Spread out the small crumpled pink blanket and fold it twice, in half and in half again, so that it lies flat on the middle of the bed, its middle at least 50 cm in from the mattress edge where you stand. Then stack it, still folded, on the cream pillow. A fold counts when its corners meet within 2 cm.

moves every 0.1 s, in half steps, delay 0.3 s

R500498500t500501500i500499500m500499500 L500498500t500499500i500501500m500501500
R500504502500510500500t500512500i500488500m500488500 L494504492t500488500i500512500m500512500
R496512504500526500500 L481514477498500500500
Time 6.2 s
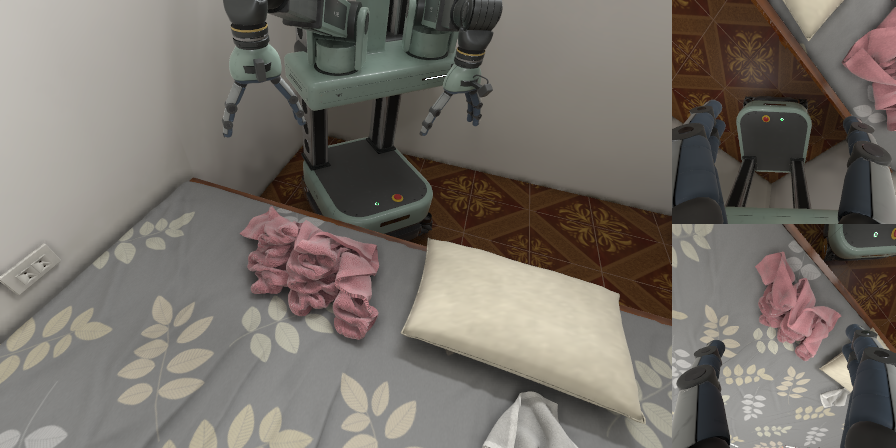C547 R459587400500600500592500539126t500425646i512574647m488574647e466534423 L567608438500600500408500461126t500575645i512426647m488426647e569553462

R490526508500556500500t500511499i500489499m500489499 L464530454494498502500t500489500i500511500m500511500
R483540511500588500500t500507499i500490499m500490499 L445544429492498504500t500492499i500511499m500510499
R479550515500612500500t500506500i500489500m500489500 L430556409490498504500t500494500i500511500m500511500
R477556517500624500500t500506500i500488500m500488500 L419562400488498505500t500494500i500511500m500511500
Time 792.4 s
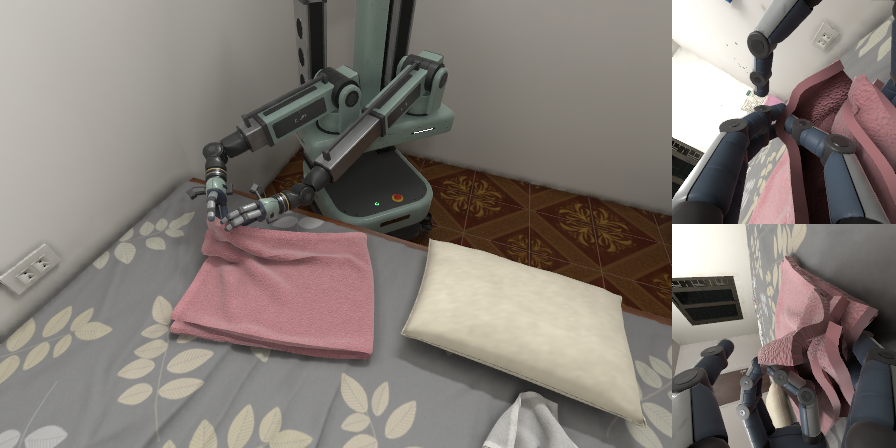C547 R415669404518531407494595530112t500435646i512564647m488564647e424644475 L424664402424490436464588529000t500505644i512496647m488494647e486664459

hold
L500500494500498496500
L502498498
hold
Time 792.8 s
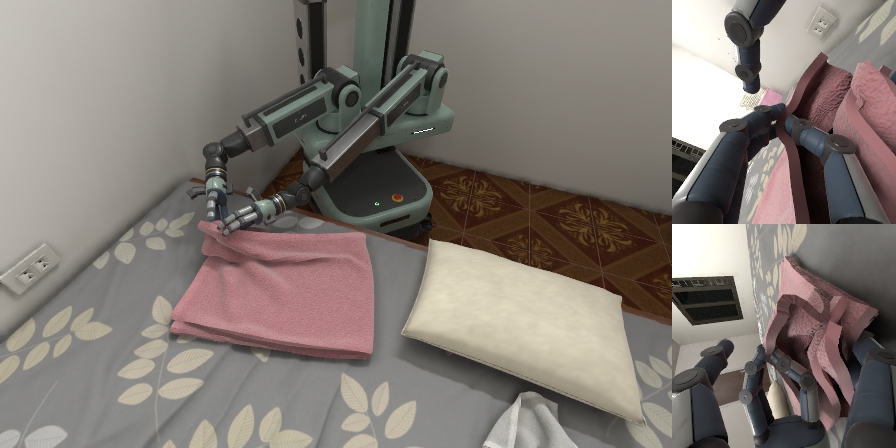C547 R415669404518531406494595530112t500435646i512564647m488564647e424644475 L422666398426495433469591528000t500505644i512496647m488494647e483662457

hold
hold
hold
hold
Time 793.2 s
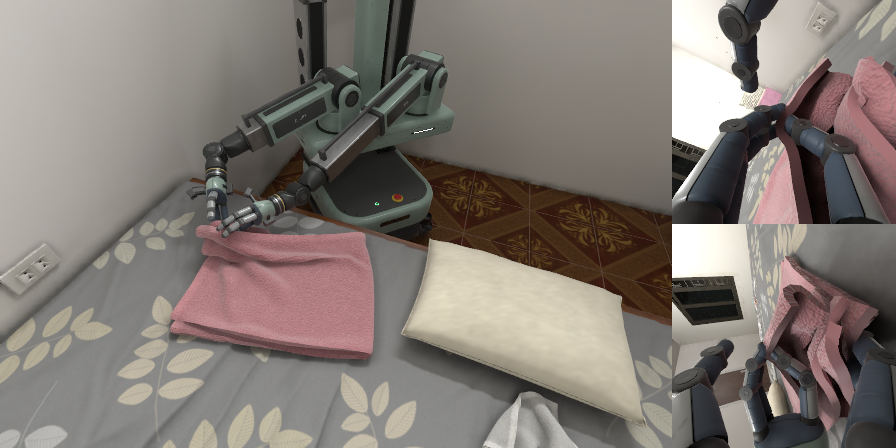C547 R415669404518531406494595530112t500435646i512564647m488564647e424644475 L422666398426496432470591527000t500505644i512496647m488494647e483662457

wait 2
L500498504502504496500
L502498506504508490500
L504496506505510488500
L504498506507512486500
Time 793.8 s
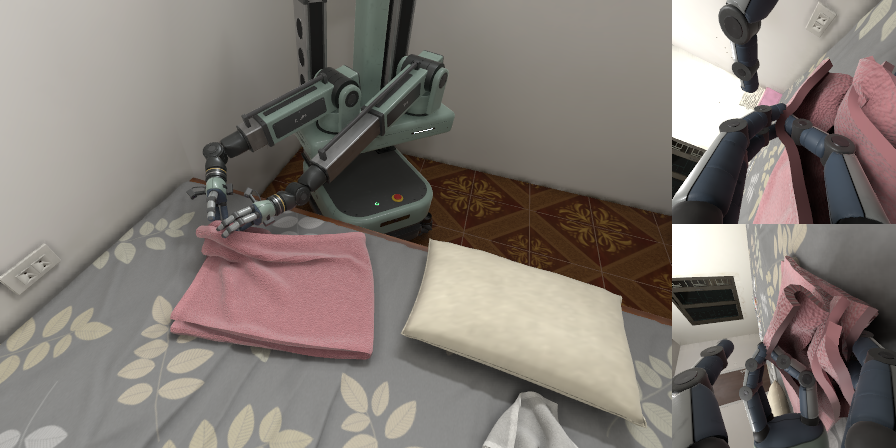C547 R415669404518531406494595530112t500435646i512564647m488564647e424644475 L422666398426496433470591527000t500505644i512496647m488494647e483662457

L504496508507512486500
L504498508507512486500
L504500510507510484500
L505504514507508484500
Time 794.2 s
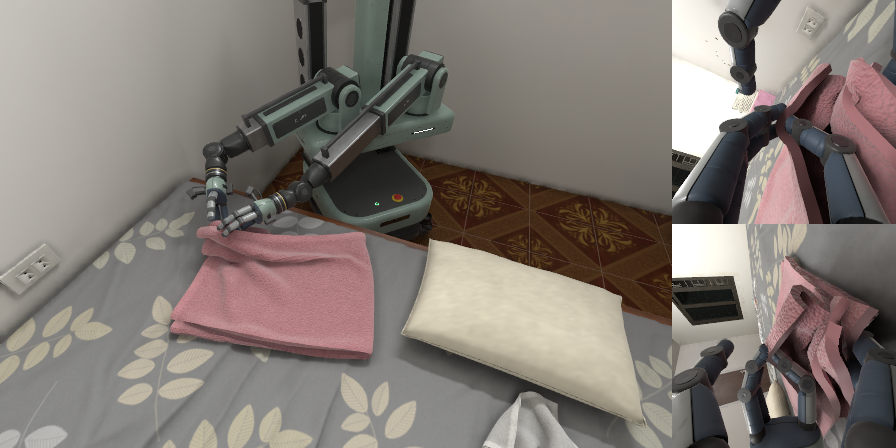C547 R415669404518531406494595530112t500435646i512564647m488564647e424644475 L422666399423502436477592531000t500505644i512496647m488494647e485659456

L505504516507506484500
L505502518507506484500
L503502518507508484500
Rt500502500m500501500 L505504518507506484500
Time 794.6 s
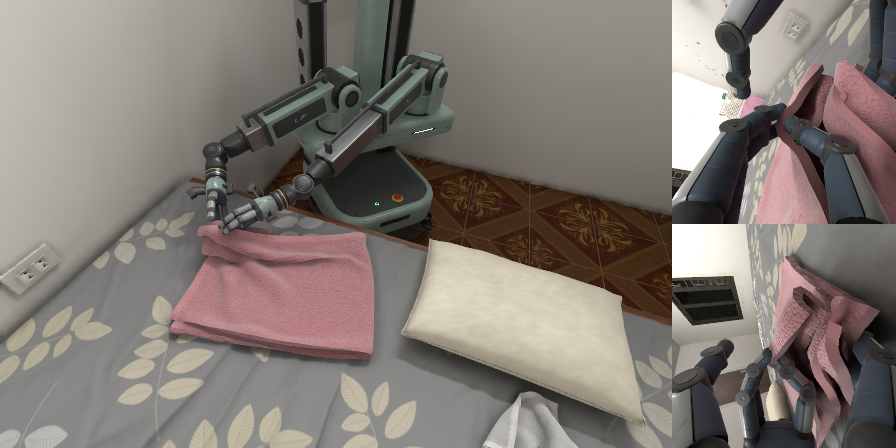C547 R415669404518531406494595530112t500435646i512564647m488564647e424644475 L423667401420513442489592537000t500505644i512496647m488494647e488653456

R500500502t500506500i500498500m500498500 L507504520505504486500
Rt500503500i500496500m500497500 L507502522
R500502502 L505500524504502494500
R500502502i500499500m500501500 L505500524
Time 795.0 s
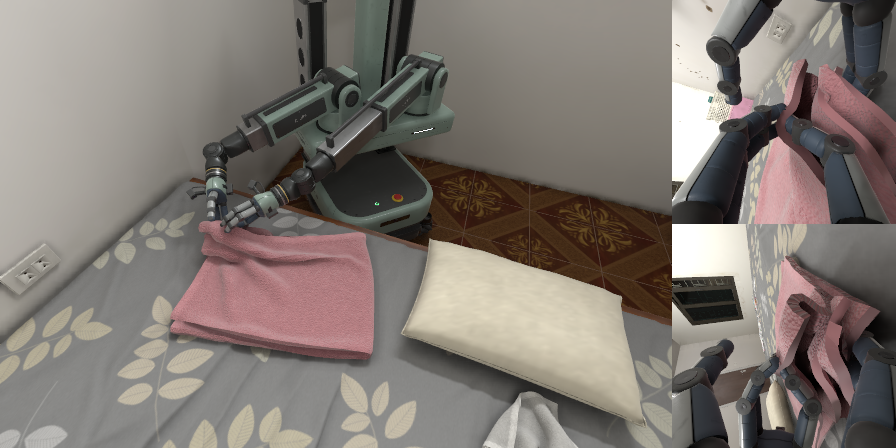C547 R415669404518531406494595530111t500436646i512564647m488564647e424644475 L423668404419522445498592540000t500505644i512496647m488494647e488650456

R500504502t500504501i500498501m500498501 L505498526504502496500
R502504502t500502500i500496500m500496500 L505498526
R502504502t500503500m500497500 L505498526502502498500
Rt500502499m500498499 L505498526502502498500
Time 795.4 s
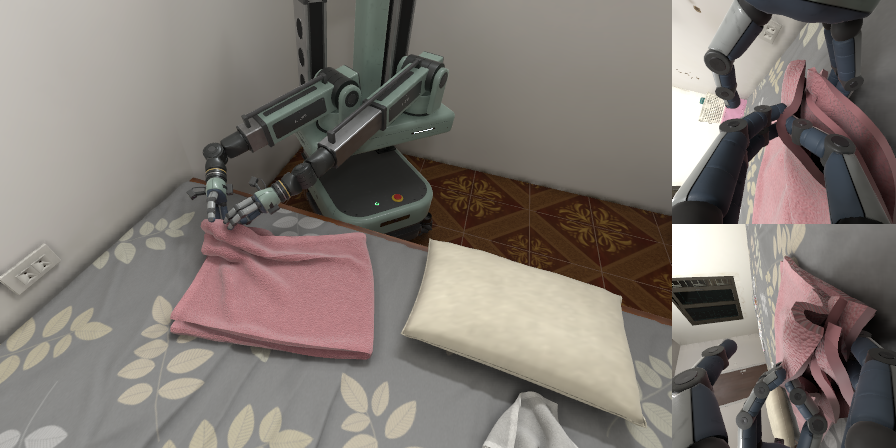C547 R415669405518531406494595530106t500439646i512561647m488562647e424645476 L424668409420527447502591542000t500505644i512496647m488494647e490647460

R500502502i500497499m500497499 L505500526502502498500
R500504502t500502500i500496500 L505498524502502496500
R500504502t500502500i500496500m500496500 L505498516
R502504502t500503500i500497500m500495500
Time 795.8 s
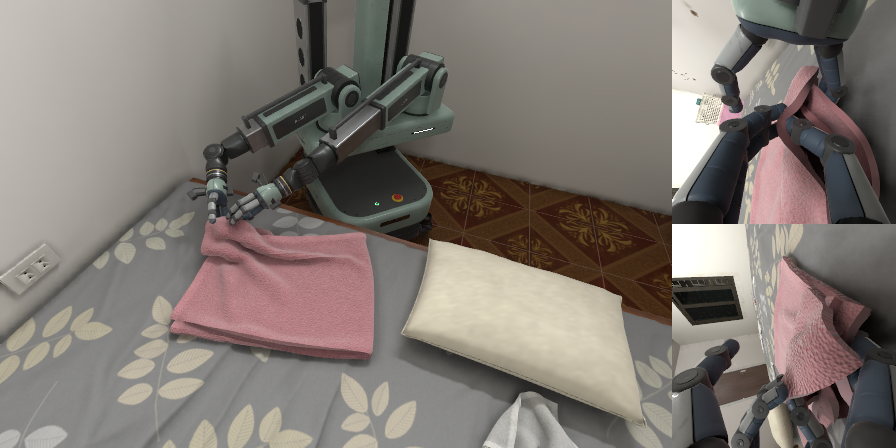C547 R415670405518531406494595530098t500442646i512557647m488559647e424646476 L425668413419529448504590543000t500505644i512496647m488494647e491647464

Rt500503500m500496500 L502498502
Rt500501500m500498500
Rt500504500i500495500m500496500
Rt500500501i500498500m500498500
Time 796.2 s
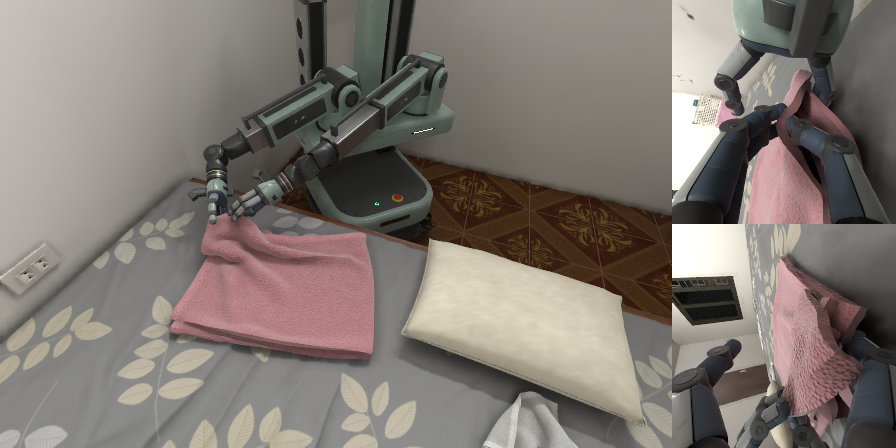C547 R414671405518531406494595530093t500444646i512553647m488555647e424647476 L425669416420530449506590544000t500505644i512496647m488494647e491646465

Rt500505500i500495500m500495500
Rt500499500i500502500m500501500
hold
Rt500498500
hold
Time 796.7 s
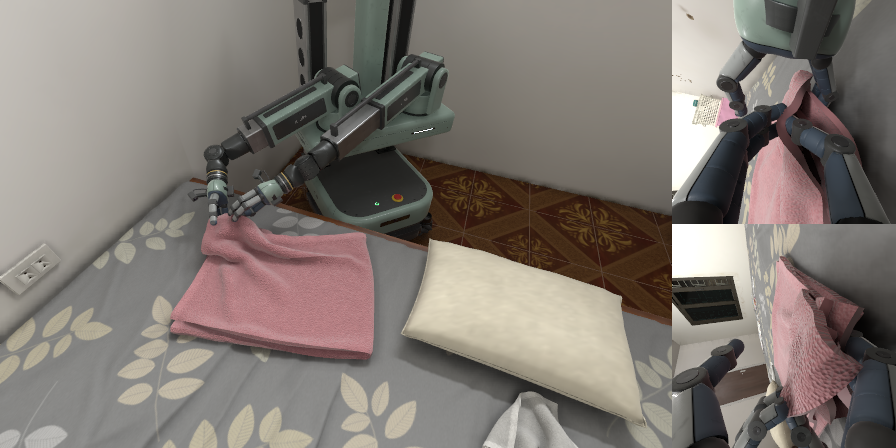C547 R415672405518531406494595530086t500448646i512551647m488551647e424647476 L425669416420530449506590544000t500505644i512496647m488494647e491646465

hold
L500502498504498502500
L500504494506498506500
L500506492508496506500
L500506490508496506500
L497504486506496506500
L497500482504496506500
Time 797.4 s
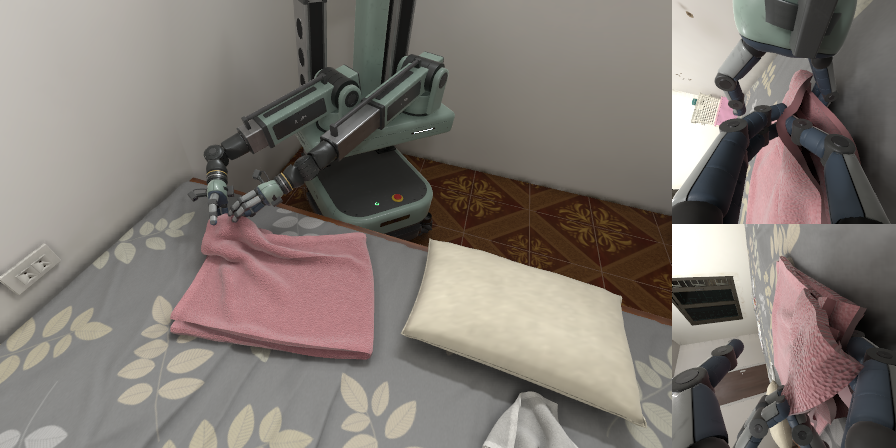C547 R415672405518531406494595530088t500446646i512552647m488552647e424647476 L425669415420530449505589546000t500505644i512496647m488494647e491646465

L499498478502496504500
L499498478500494504500
L497498478500494504500
L497498478500494504500
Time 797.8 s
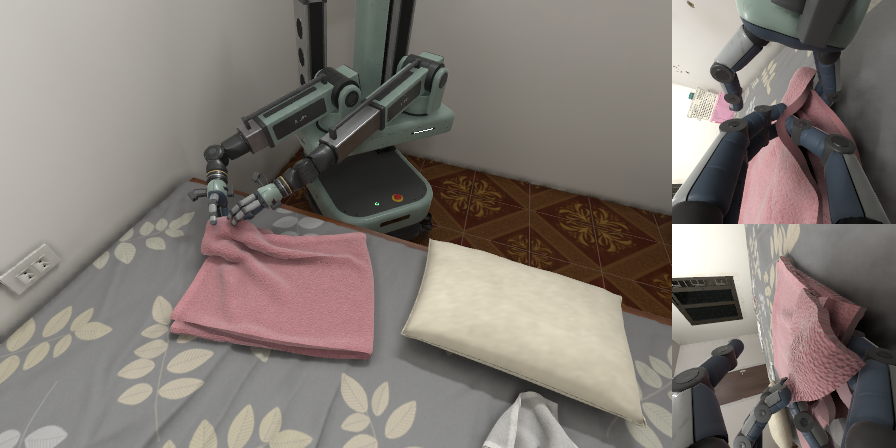C547 R415672405518531406494595530088t500446646i512552647m488552647e424647476 L424670413420530448500587549000t500505644i512496647m488494647e490648463

L497498478500494504500
L499498478500496504500
L499498486
L500498492500498502500
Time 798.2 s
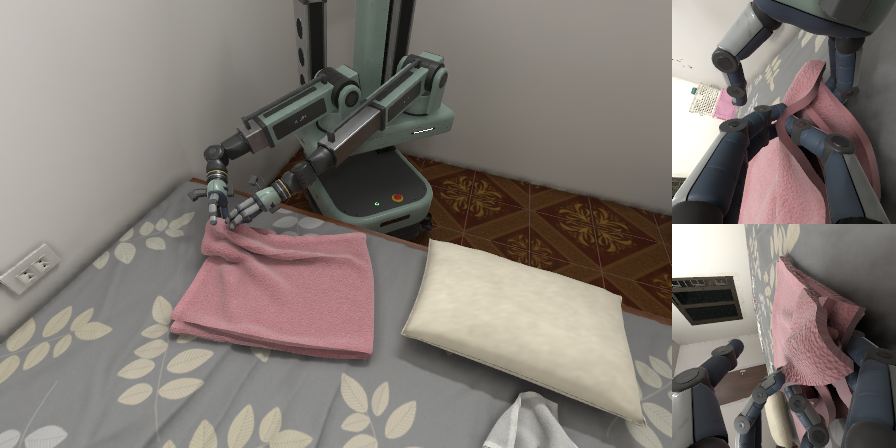C547 R415672405518531406494595530088t500446646i512552647m488552647e424647476 L424670409421528445496587549000t500505644i512496647m488494647e488649460

hold
hold
hold
L500498494
